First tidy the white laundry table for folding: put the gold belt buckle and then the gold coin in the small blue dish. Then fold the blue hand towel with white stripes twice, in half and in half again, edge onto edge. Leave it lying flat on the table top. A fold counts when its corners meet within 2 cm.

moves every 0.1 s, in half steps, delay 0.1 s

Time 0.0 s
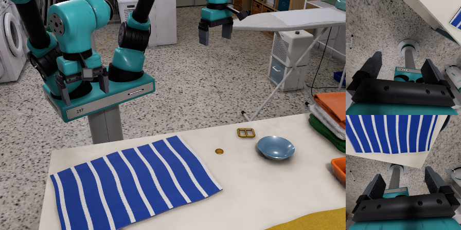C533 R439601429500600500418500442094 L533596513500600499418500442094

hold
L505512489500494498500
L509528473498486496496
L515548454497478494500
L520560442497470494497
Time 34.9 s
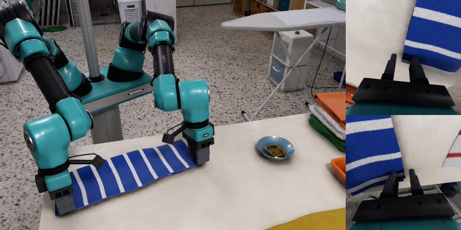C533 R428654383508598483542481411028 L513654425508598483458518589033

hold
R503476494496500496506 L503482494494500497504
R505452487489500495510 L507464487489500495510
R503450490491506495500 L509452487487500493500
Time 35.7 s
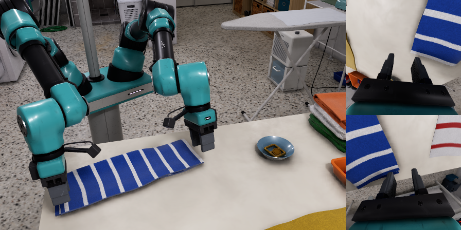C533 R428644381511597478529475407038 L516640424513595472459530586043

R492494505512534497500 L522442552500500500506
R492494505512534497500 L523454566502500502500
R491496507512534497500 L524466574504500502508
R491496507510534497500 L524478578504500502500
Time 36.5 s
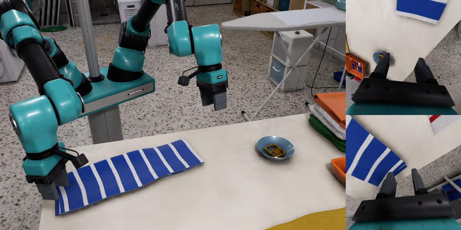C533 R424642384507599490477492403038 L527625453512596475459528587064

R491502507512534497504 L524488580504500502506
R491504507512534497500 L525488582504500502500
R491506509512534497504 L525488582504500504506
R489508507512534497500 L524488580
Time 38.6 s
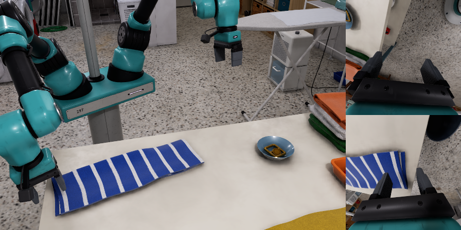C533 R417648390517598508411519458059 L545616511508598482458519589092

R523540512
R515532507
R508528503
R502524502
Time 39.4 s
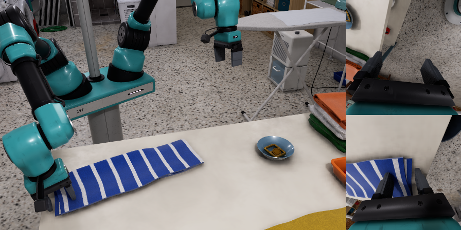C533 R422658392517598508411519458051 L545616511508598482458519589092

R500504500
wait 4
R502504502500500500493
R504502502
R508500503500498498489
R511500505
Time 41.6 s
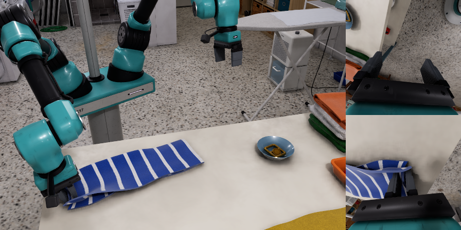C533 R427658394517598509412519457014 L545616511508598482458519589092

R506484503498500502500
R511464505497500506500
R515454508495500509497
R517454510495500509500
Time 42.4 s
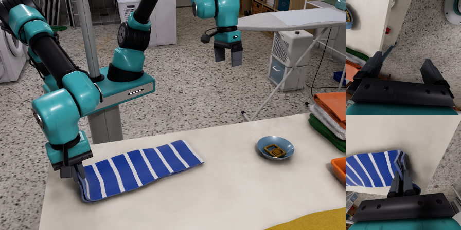C533 R436641399507600503410507457006 L545616511508598482458519589092

R566454533495500511500
R570460535495500511500
R574468536495500511500
R576478538495500509500
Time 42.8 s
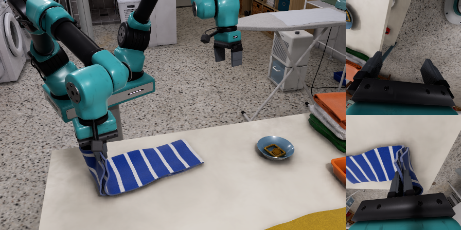C533 R450631406498600499410498457006 L545616511508598482458519589092

R579484540497500508500
R581490540497500510500
R581500540495500511500
R579510540495500509500
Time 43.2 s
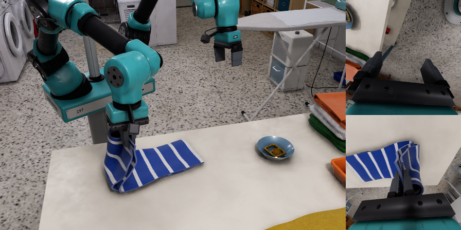C533 R468628415491600496410490457006 L545616511508598482458519589092

R576518536495500509500
R574524536495500509500
R568530535495500509500
R559532530497500508500
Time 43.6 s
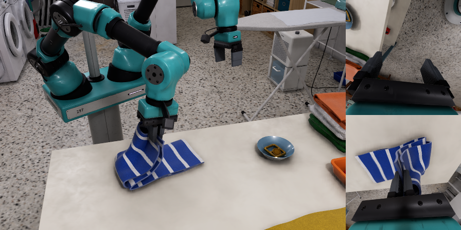C533 R484632423484598492411483458006 L545616511508598482458519589092

R547530523497500506500
R532522515498500504500
R517510508
R508506503
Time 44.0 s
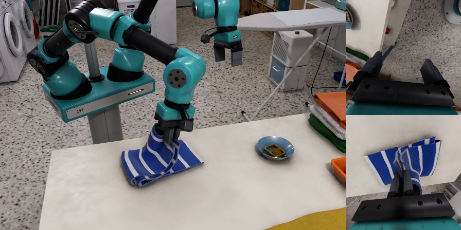C533 R493638427480598491412478458006 L545616511508598482458519589092

hold
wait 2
R500500500
hold
R500500500498500502500
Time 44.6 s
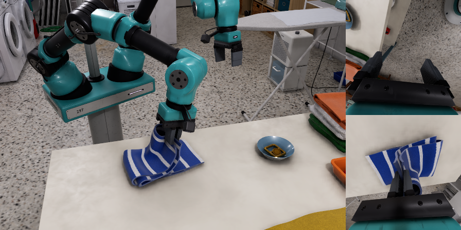C533 R494638427480598491412478458006 L545616511508598482458519589092

hold
R500500500500500500500
hold
hold
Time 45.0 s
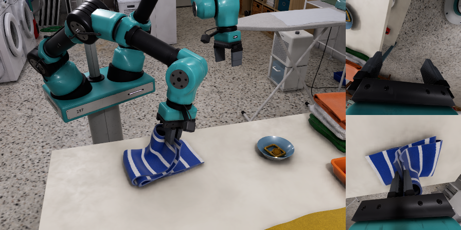C533 R494638427480597490412478458006 L545616511508598482458519589092

R517516508500506500500
R534534517500512500500
R542544522500514500500
R540542520500514500500
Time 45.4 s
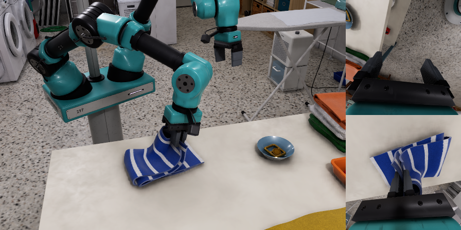C533 R498643429479598492410478463006 L545616511508598482458519589092

R534536517500510500500
R526528513
R519524510500502500500
R517524508
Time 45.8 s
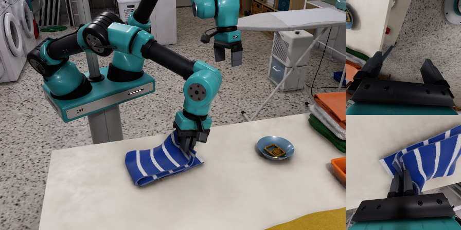C533 R505650433479597493408478469006 L545616511508598482458519589092

R511514505
hold
hold
R502500500500500500506
R506500501500500500514
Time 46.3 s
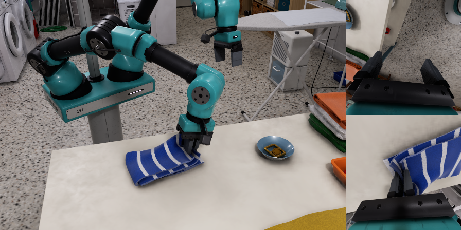C533 R507652434479597493408478469007 L545616511508598482458519589092

R510498503
R510496503500500500510
R508496503
R508496503500500498508
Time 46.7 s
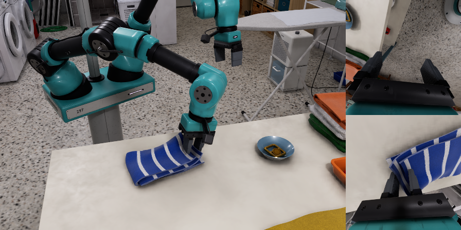C533 R509652434479597493408477469028 L545616511508598482458519589092

R515480505501500492500
R516464502505498487510
R507464491505492487500
R498476478505486489506
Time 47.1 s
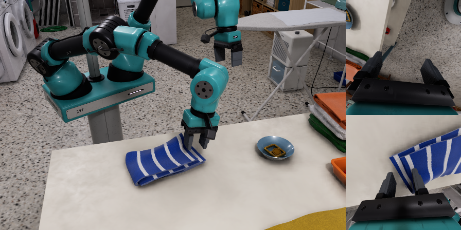C533 R511648435484598494407483468044 L545616511508598482458519589092

R493488475503484492500
R492498479502486496500
R495500486502492498500
R497500494
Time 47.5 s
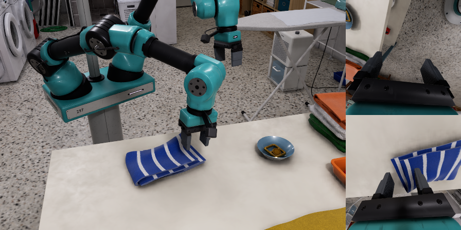C533 R510644430490599495410489458050 L545616511508598482458519589092

hold
hold
R496520496500494498487
R491538491502488496484
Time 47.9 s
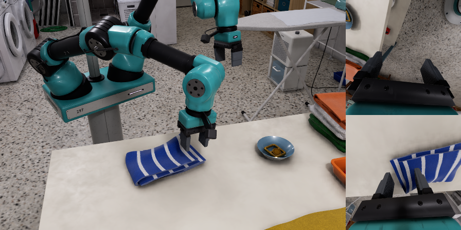C533 R510644430491599496410490457050 L545616511508598482458519589092

R491538491504490496500
R495530494
R498526496500498498500
R500522498
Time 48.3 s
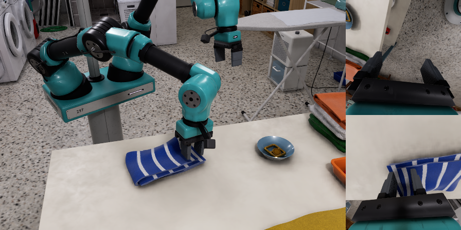C533 R509652428494600497413493451034 L545616511508598482458519589092

hold
R500504502
hold
hold
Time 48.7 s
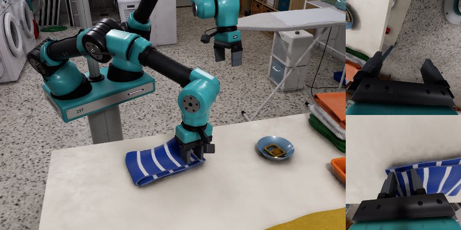C533 R508655428494600496413493451034 L545616511508598482458519589092

hold
R500502500
R500504500
R500504500
R500504500
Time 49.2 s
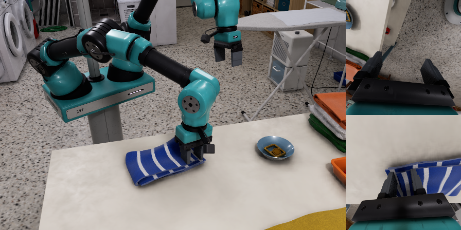C533 R508655428494600496413493451034 L545616511508598482458519589092

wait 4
R500502500
hold
R500504500
hold
hold
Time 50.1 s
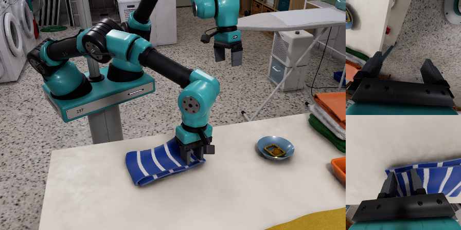C533 R508656428494600496413493451034 L545616511508598482458519589092

hold
R496500498500500500492
R494500497500500500490
R491500495500500500490
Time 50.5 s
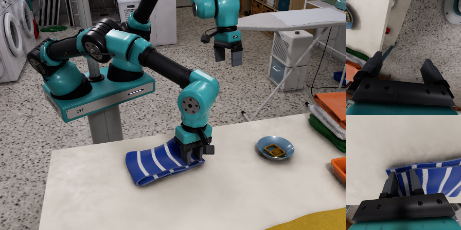C533 R508656428494600496413493451025 L545616511508598482458519589092

R493500495500500500490
R491500495500500500490
R491502495500500500492
R491502495
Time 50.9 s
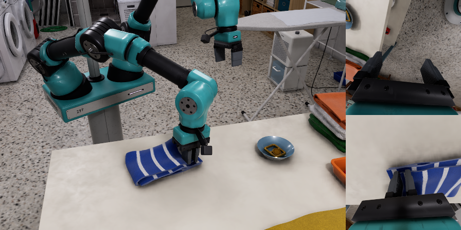C533 R506655427494600496413493451010 L545616511508598482458519589092

R491504495500500500497
hold
hold
hold
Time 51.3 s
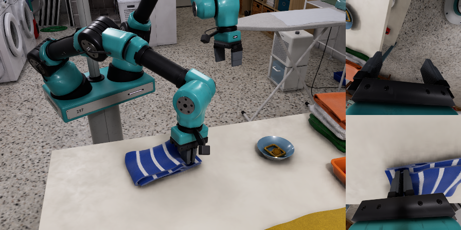C533 R505655426494600496413493451006 L545616511508598482458519589092

R500500500499504506500
R500492498495506511507
R506490497493506513500
R510490497493506513500
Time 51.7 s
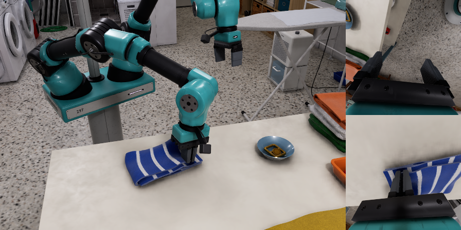C533 R505653425489599494412487453004 L545616511508598482458519589092

R512492499493506513500
R510492497493506511500
R504498500497504506500
R500500500
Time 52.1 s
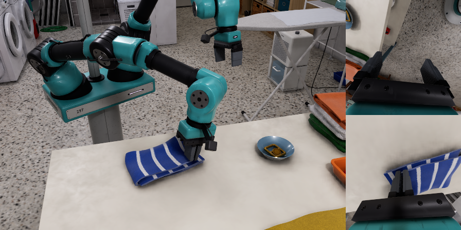C533 R507651425480598490412478458004 L545616511508598482458519589092

hold
hold
R506500501
R511502505
R515502507
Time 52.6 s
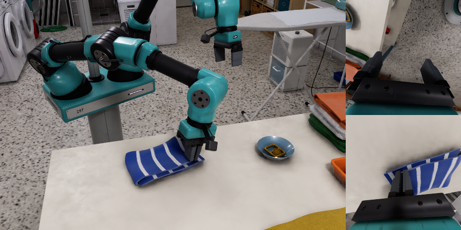C533 R508651425480597490412478458004 L545616511508598482458519589092

R513500507
R509502505
hold
hold
